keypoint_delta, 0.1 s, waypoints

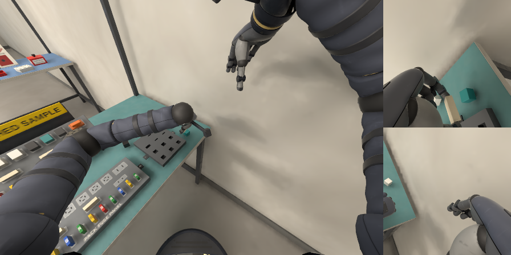R 124 155 363, 0 100 0, 0 0 100, 96, tips 15 -12 123, 21 106 124, 4 106 125, -13 107 122, -28 104 102. L -32 441 439, -34 92 19, -48 1 -88, 27, tips 14 -17 124, 15 -72 125, 6 -45 63, -10 -43 56, -22 -42 51. Base. Head 0 45. Camera 553, 0 71 71, 100 0 0

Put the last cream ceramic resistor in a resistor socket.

R500499500500501500501501500t500500500 L457493484532511495520512470t501486498i502514497m500500500r500500500l500500500 B500500500 E499500
